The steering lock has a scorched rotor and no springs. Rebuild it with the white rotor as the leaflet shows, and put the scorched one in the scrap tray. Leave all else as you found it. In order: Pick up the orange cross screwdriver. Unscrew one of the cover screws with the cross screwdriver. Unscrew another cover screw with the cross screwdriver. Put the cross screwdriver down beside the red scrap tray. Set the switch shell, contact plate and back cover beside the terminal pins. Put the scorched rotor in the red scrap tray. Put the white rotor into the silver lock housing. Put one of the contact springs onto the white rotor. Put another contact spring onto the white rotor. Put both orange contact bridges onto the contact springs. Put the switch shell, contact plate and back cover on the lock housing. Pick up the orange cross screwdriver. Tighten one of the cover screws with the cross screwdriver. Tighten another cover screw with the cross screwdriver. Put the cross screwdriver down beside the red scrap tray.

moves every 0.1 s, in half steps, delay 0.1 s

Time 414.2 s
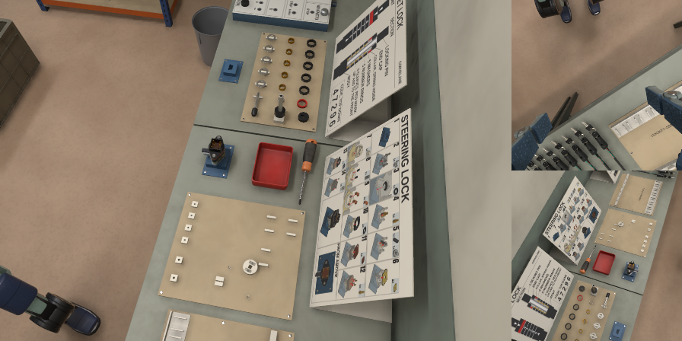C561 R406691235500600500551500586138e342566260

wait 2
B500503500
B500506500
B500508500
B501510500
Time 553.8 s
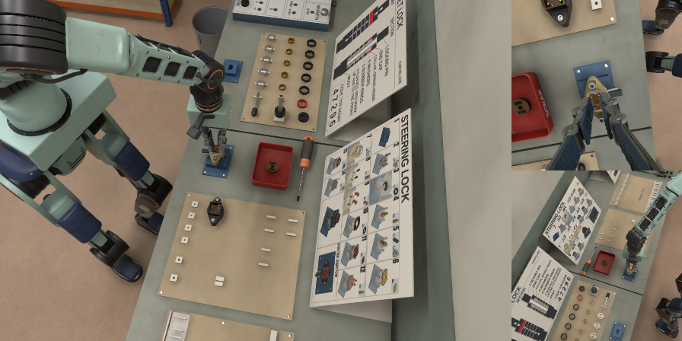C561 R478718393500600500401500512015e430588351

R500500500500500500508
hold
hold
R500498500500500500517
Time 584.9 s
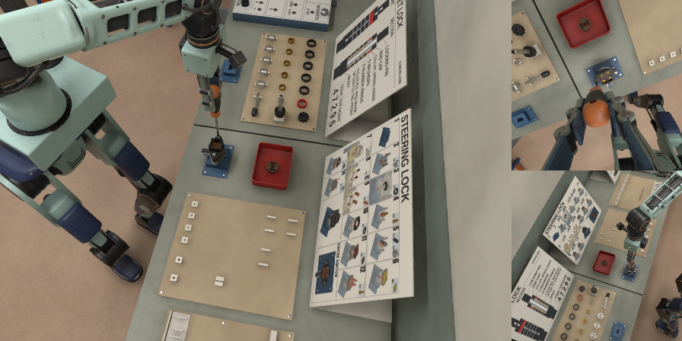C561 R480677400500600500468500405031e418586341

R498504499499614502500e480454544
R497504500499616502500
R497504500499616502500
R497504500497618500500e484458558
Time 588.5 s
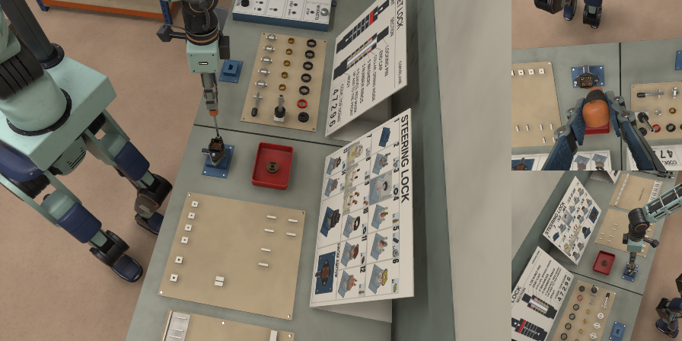C561 R479676400500600500488500599031e407563376

R498500499501386498500
R498500499501386498500e507518453
R500500497500386500500
R500500497500386500500
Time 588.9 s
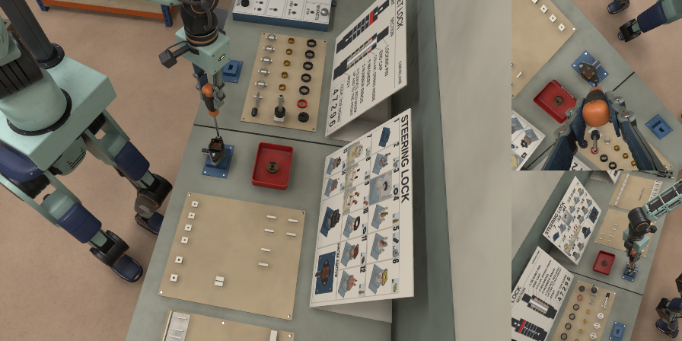C561 R479676400500600500416500555031e408566366

R501500498500386500500
R501500498500384500500e517538441
R503500500500386500500
R503500500501386498500
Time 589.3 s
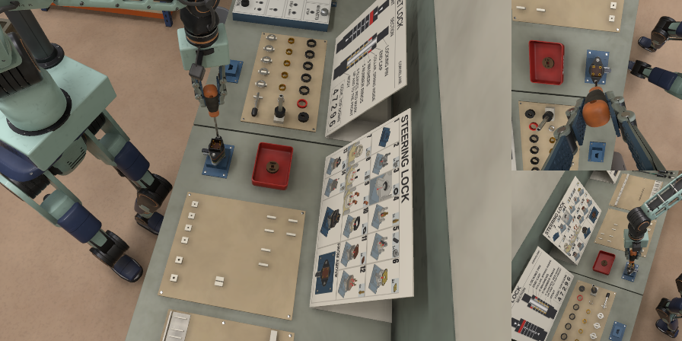C561 R479676399500600500404500471031e412573355

R501500498501386498500
R501500498500394500500
R501508498500434500500
R502514501500476500500e512518486
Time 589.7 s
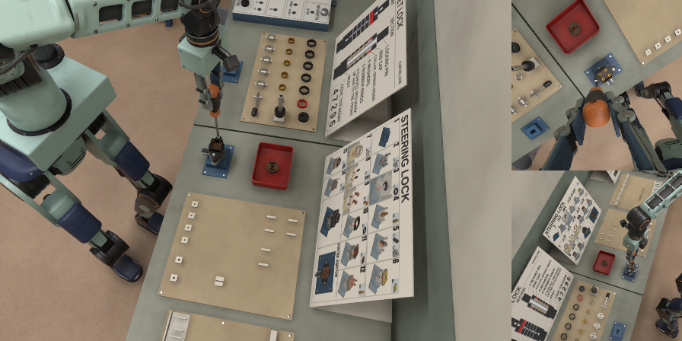C561 R479676399500600500458500409031e416582344

Re507508495
hold
hold
hold
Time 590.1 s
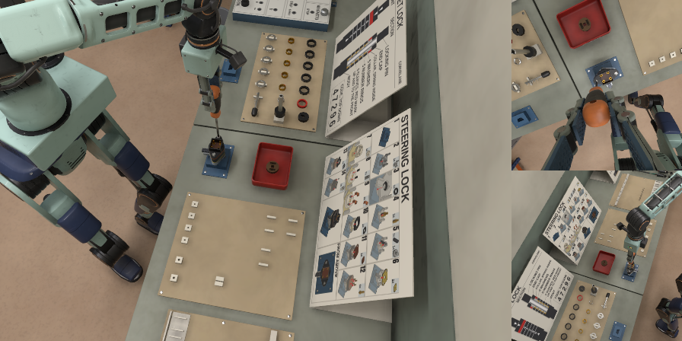C561 R480677399500600500468500405031e417584342

hold
R498504499500550500500
R497506500500598500500
R496504499499616502500
R497504500499616502500e483456554
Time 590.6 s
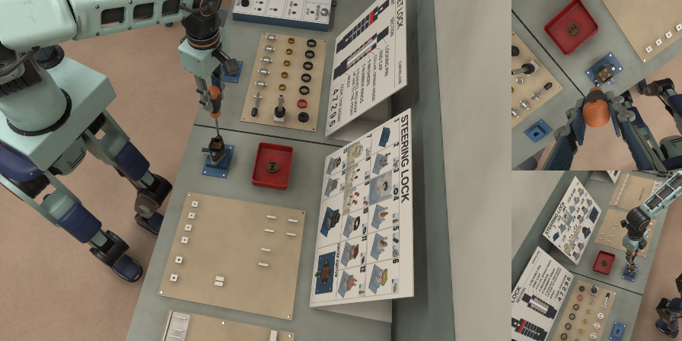C561 R479677399500600501437501422031e415580346

R497504500499616502500
R497504500499618502500
R497504500499618502500
R499504502499618502500e491472556
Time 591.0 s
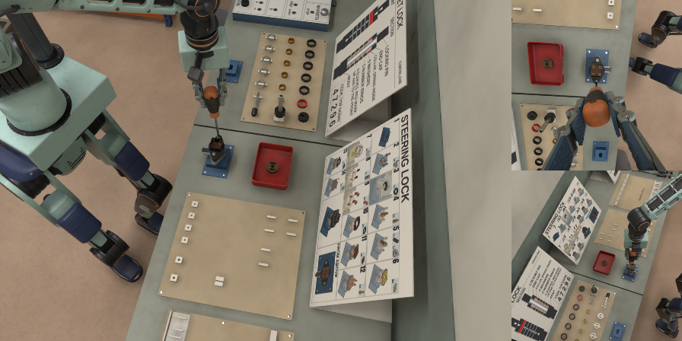C561 R479677400500600501400500497031e411571358

R499504502497618503500
R500506500499616502500
R500506500499618502500
R500506500499618502500
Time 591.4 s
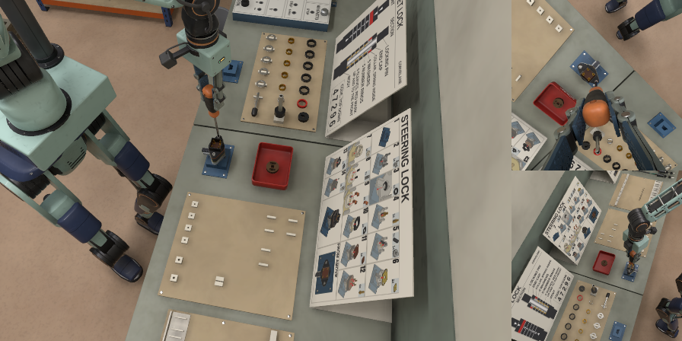C561 R479677400500600501433499574031e409565369

R500506500499616502500e498490533
R500506500497616500500
R501506498499616502500
R503506500499618502500
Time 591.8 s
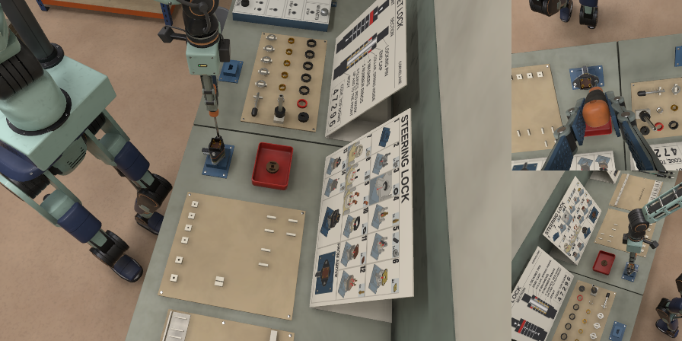C561 R479677401500600501514499599031e408562377

R501506498499618502500
R501506498497616500500
R501506498499616502500e501500514
R501506496500618500500
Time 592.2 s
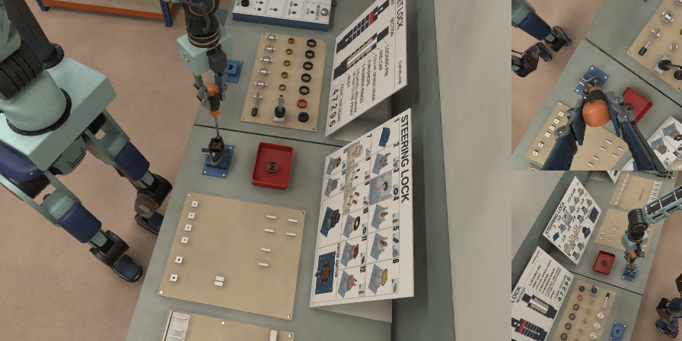C561 R480677401500600500584500554031e407561383

R501506496500618500500
R500504497499610502500
R501498498499570502500
R500492500
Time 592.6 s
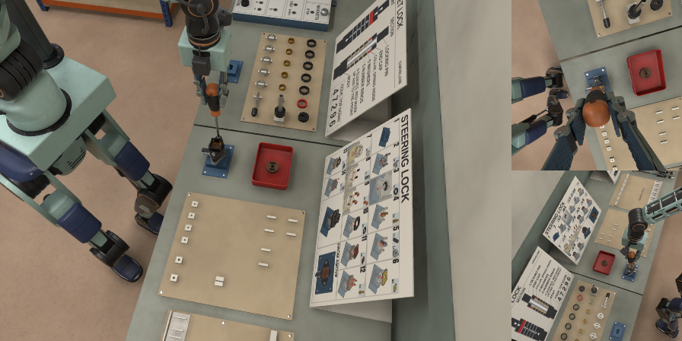C561 R480677400500600501596500471031e407561386

R500492500500506500500
R500496500500494500500
R500500500500452500500
R499500502500408500500
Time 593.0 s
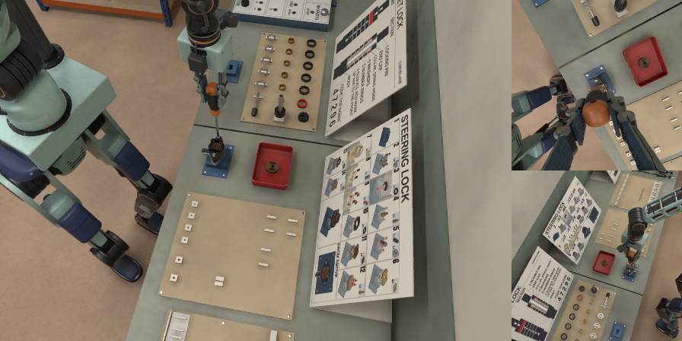C561 R480676400500600500593500463031e406561387

R499498502500390500500e500502482
R499498502500386500500
R497500500501388498500
R497500500501384498500
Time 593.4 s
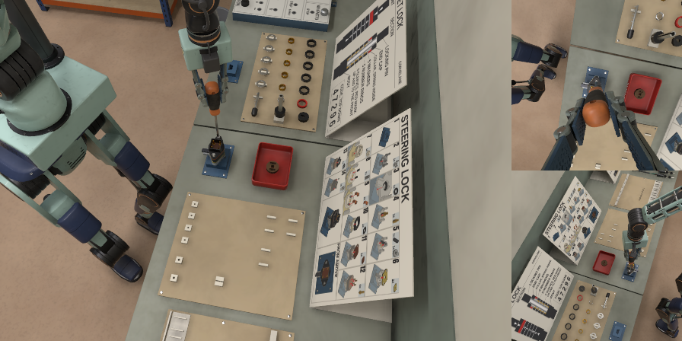C561 R480676400500600500593500538031e406561384

R497500500500386500500
R498500499500386500500e505504473
R498500499500386500500
R498500499500386500500
